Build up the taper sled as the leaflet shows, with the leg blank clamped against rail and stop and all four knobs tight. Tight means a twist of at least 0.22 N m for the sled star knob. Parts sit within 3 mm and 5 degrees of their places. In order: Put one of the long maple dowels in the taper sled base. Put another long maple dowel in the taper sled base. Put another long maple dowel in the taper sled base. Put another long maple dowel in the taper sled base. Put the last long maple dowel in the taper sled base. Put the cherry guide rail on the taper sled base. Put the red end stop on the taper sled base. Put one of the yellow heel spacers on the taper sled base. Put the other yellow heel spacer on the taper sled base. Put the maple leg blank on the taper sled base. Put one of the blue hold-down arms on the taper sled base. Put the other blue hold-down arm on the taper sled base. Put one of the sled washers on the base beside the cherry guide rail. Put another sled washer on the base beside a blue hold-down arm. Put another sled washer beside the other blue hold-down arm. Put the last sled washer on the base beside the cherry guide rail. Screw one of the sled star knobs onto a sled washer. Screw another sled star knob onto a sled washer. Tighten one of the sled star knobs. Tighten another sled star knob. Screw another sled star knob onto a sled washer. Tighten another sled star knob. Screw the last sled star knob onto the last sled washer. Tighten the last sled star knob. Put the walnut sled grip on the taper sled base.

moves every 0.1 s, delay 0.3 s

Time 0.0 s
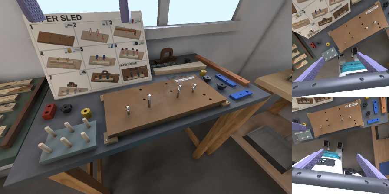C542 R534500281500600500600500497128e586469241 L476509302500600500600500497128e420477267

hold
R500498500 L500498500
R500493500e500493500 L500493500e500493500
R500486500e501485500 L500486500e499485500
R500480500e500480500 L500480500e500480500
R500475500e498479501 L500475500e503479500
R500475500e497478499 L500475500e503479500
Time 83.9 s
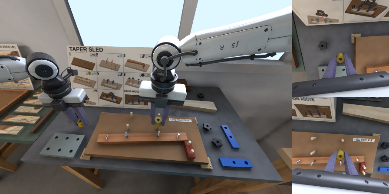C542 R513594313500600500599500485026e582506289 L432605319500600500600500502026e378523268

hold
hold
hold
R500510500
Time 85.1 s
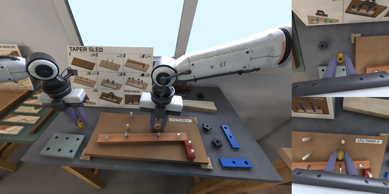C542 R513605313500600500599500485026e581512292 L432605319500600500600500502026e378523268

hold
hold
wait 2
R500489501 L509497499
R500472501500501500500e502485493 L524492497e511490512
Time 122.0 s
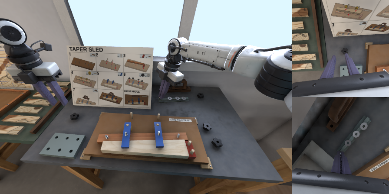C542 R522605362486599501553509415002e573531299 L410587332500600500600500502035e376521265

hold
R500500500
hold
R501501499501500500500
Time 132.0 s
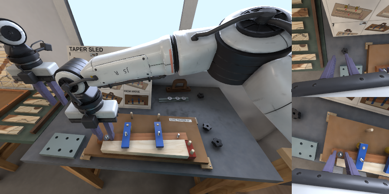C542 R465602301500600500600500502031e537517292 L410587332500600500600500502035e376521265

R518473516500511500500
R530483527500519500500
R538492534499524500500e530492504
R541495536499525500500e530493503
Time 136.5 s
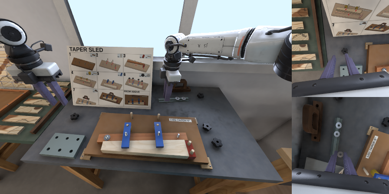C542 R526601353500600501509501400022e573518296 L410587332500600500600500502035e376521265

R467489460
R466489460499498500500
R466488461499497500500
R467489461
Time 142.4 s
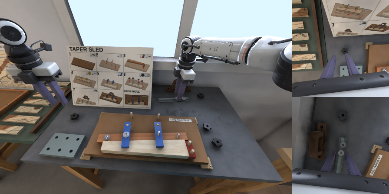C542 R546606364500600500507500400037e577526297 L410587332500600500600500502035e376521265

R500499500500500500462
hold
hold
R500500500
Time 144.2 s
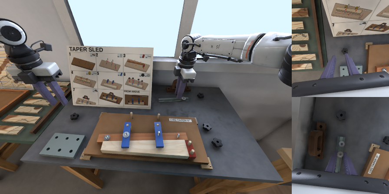C542 R544603361500600500507500400022e579522296 L410587332500600500600500502035e376521264

R475487454499497501500e504478489
R475487454499497501500e502480490
R475486454499497500500
R476487454499498500500
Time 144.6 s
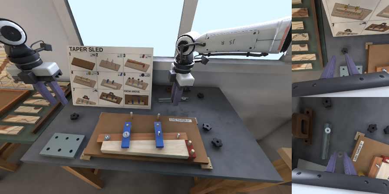C542 R534597342501600501511501401022e586511290 L410587332500600500600500502035e376521265

R475487454499498500500
R475487454499497500500
R477490457499497500500e490484493
R484502470499498501500e491491497
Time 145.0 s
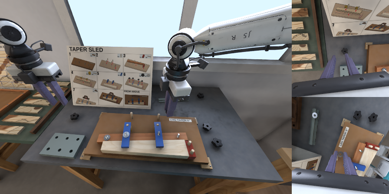C542 R523591322500600501515501401022e586502286 L410587332500600500600500502035e376521265

R491512483
R496511494
R499504498
hold
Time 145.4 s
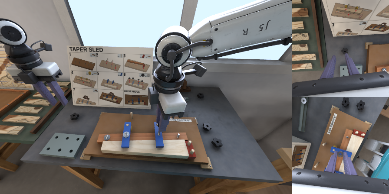C542 R514588304501600501519501402022e582496283 L410587332500600500600500502035e377521265

hold
R500504501
R500507501
R500508501
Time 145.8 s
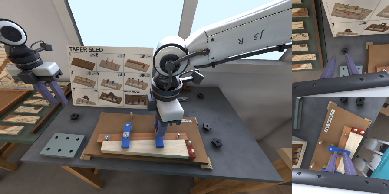C542 R513591302500600500519500402022e581497284 L410587332500600500600500502035e376521265

R500508500
R500510500
R500510500
R500506500
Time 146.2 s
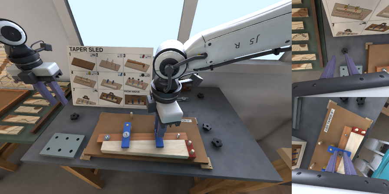C542 R513593302500600500519500402022e581498284 L410587332500600500600500502035e376521265

R500502500
hold
hold
R500500500500500500514 L505510500500495500517
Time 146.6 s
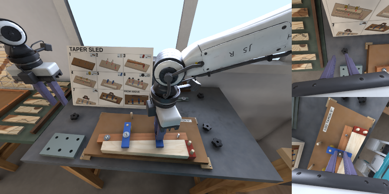C542 R513597302500600500519500402022e580499286 L410587332500600500600500502035e376521265

R500500500500500500509 L509521500500490500500
L511528500500487500500
L512529500500487500500
L509525499500490500500
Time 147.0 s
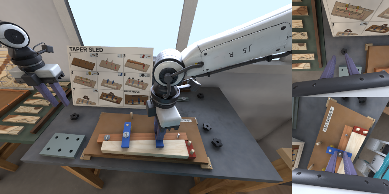C542 R513597302500600500519500402022e580499286 L411590332500600500600500508035e377521265

L504519500500495500500
L501510500
R501497501
R503484505
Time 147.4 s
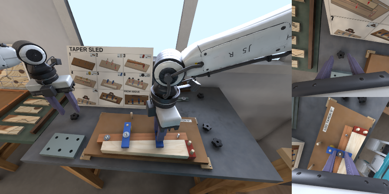C542 R513597302500600500519500402031e580499286 L416602332499600500597501524052e378524268

R508472512500500500506
R517479525500501500500
R525493538500502500500e513507499
R529505543499503500500e511512503 Le500497499
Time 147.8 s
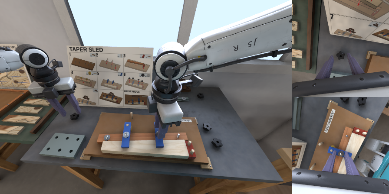C542 R514592304500600500519500402031e581498285 L416603332499600500597501524052e378525268

R528509544500503500500
R529510544501503499500 L501500500
R529510544501502499500
R528510544501502500500
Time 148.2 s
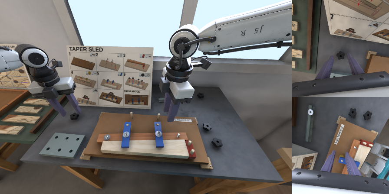C542 R525590320499600499516499401037e587501284 L416603332499600500597501524052e378525268

R529510543501503500500
R529510543501503499500
R529510544501502499500
R528510544501502500500e486519512
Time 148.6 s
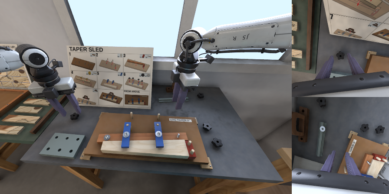C542 R538594340499600499512500401037e590509288 L416603332499600500597501524052e378524268

R525511540501502500500
R517515528
R509518516501501499500
R504512507
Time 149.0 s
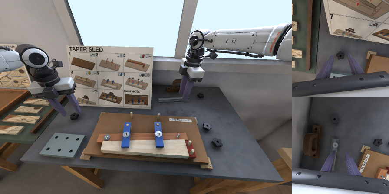C542 R550599359499600499508499400037e586518293 L416603332499600500597501524052e378524268

hold
R499500501
hold
R499500500
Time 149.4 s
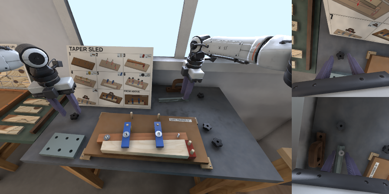C542 R554605365500600499507499400037e581525296 L416603332499600500597501524052e378524268

R500501499 L500501500
R500508497 L500506500500504499500
R500515496500500500462 L500511500500509499500
R500512497 L500515500500507500500
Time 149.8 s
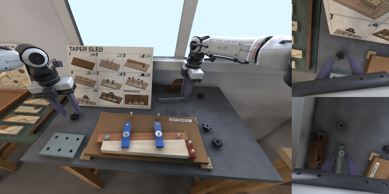C542 R554605365500600500507500400037e581525296 L416603332500600500597501524052e378524268

L500516500
L500510500
hold
hold
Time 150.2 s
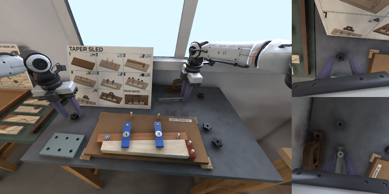C542 R554609363500600500507500400023e583526296 L416608332500600500599500516052e378526269

L500500500500500500460
L500500500500500500460
L500500500500500500460
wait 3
L500500500500500500462
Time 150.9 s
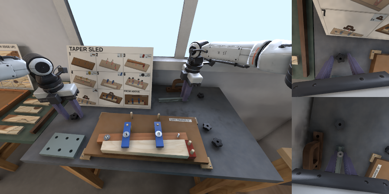C542 R554609364500600500507500400022e583526296 L416610332500600500599500516052e378527269

hold
L500498500
L500488500
L500480500
R500500500 L500485499
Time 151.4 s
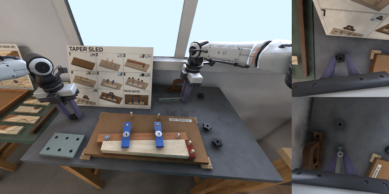C542 R554609363500600500507500400022e583526296 L416610332500600500599500516034e378527269

R500499500
R500489500 L500500500
R500479500
R500484500
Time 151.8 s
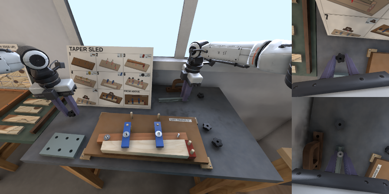C542 R554609364500600500507500400022e583526296 L416604332500600500599500516034e377525268

R500495500
hold
hold
R495497486500490500500
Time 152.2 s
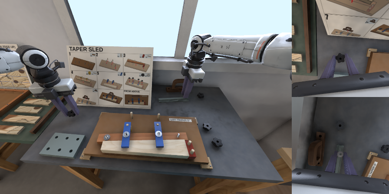C542 R554603364500600500507500400022e583523295 L416604332500600500599500516034e378525268

R489494470500479500500
R485490460500472500500
R484490455499468500500e522480484
R483490453499467501500e519482485
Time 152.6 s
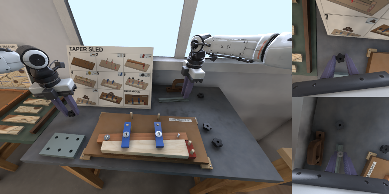C542 R553603361500600500513500401022e585522294 L416604332500600500599500516034e378525268

R483490452499466500500
R483490452499466500500
R482490453498466500500
R482491453498466500500
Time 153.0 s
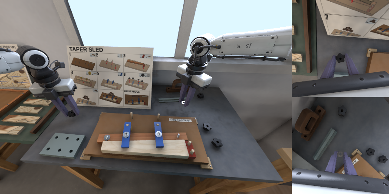C542 R546599342500600501557501418022e595513287 L416604332500600500599500516034e378526268

R483491452499466500500e506491491
R484491454499468500500
R485494458499471500500
R489504471499479500500
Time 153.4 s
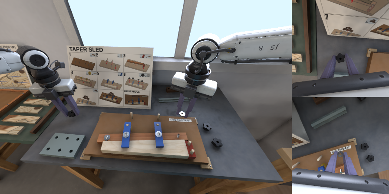C542 R539595321500600501590500457022e601510282 L416604332500600500599500516034e378526268

R494513485499488500500
R497511494
R499504498
hold
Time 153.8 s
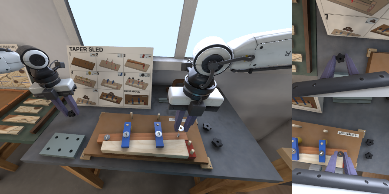C542 R533593304500600501600500498022e602507280 L416604332500600500599500516034e378525268

hold
R500504500
R500508500
R500509500
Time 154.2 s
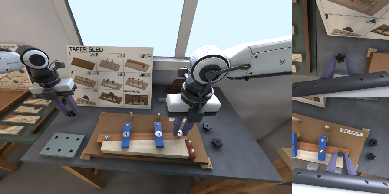C542 R532596302500600500600500502022e602509281 L416604332500600500599500516034e378525268

R500508500
R500509500
R500510500e498501502
R500507500
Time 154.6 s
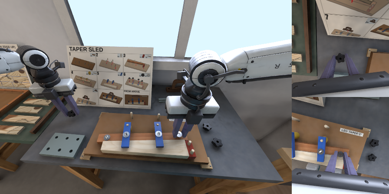C542 R532598302500600500600500502022e601510282 L416604332500600500599500516034e377525268

hold
hold
R499500500500500500514 L514495492500489500500e501494499
R499500500500500500509 L528490482500478500500e502490499
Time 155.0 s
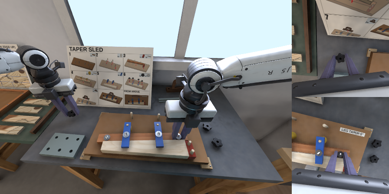C542 R532602302500600500600500502022e601511283 L416604332500600500599500516034e377525268

L538487476500472500500e504490502
L543486473500469500500e506488504
L544485472500467499500e510485507
L544485473499467499500
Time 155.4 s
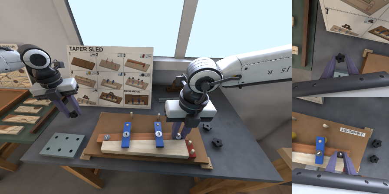C542 R532602302500600500600500502033e601511283 L422602328500600500595500532034e378523268

L545485472499467499500
R501498500500500500520 L544485472499467499500
R504485500 L543485473500467499500e523478512
R509474500500499500500 L540489475500469499500e524477511
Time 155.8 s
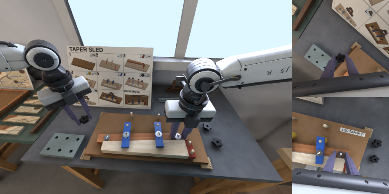C542 R532602302500600500600500502031e601511283 L441596316499600501569500573034e382517271

R525479499500498500500 L529501482500478499500
R540492498500498500500 L517512490499488499500
R546500498500498500500 L508511496499494499500
R547502497500498499500e534512469
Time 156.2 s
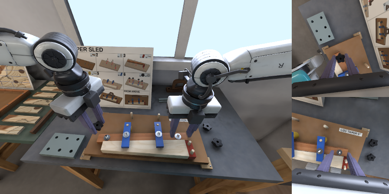C542 R534596302500600500600500502051e603509280 L460590304499600501526500596034e392507277

R547503496499498499500e531512467
R545504497500498499500e528514467
R538509498500498499500
R527515499
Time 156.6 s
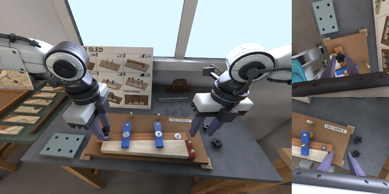C542 R553594301500600500600500506051e619513267 L464593301500600500515500599034e395507279

R516519499
R507519500
R503512500
R501504500500499500500
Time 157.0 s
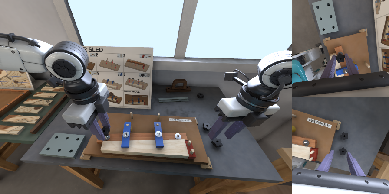C542 R569598300500600500600500508051e629520255 L464593301500600500515500599034e395507279

hold
hold
R499506500500498500500 L500504500
R499513500500496500500 L500509499
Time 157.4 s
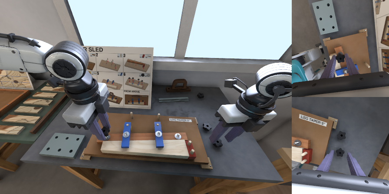C542 R571604300500600500600500509051e630523255 L464593301500600500515500599034e395507279

R499516501 L500511499
R499514501 L500510500
R500508500 L500506500
hold
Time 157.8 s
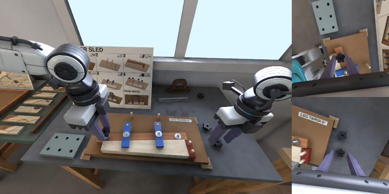C542 R571606300500600500599500512051e630524256 L464595301500600500515500599034e395508280

L500501500
R500500500500500500460
R500500500500500500460
R500500500500500500460
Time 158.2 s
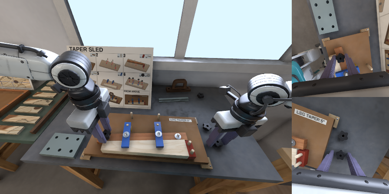C542 R571610300500600500599500513051e630525257 L464598301500600500515500599034e395509281

R500500500500500500460
R500500500500500500490
R500500500500500500490
R500498500500500500490
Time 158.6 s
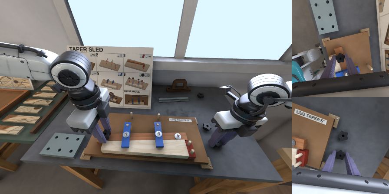C542 R571610300500600500599500513034e630525257 L464598301500600500515500599034e395509281

R500488500
R500479500e500492496
R500485500e499493498
Re499497500
hold
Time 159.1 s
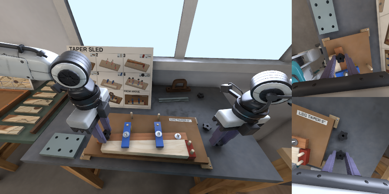C542 R571607300500600500599500513034e630524256 L464598301500600500515500599034e395509281

R500500500
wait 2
R489490501500495500500
R477480501500489500500
R466479502500484500500
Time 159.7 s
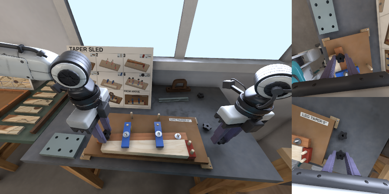C542 R571604300500600500599500513034e630522255 L464598301500600500515500599034e395509281

R458484502500481500500
R454487502500479500500e469481532
R453487502500478501500e467482529
R454486502500479501500e466486527
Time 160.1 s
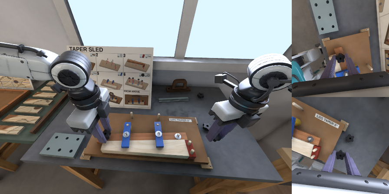C542 R562598300500600500596500527034e625518262 L464598301500600500515500599034e395509281

R454486502500479501500e465489525
R454487502500479501500e464490523
R454487502500479501500e463492521
R456488502500480501500e463494519
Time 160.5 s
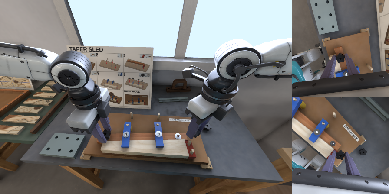C542 R542592301501600500582499557034e610510275 L464598301500600500515500599034e395509281

R460491502500481501500e466497516
R472502501500487501500
R485512501501493501500
R495511501
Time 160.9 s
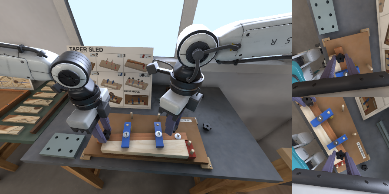C542 R521586302501600500560500580034e593506285 L464598301500600500515500599034e395509281

R499504500500499500500
hold
hold
R501504500
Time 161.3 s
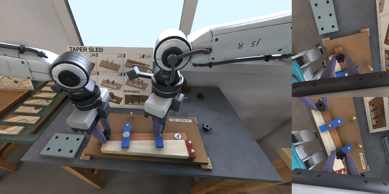C542 R513589302500600500548500587034e586508289 L464598301500600500515500599034e395509281

R501509500
R500511500
R500511500
hold
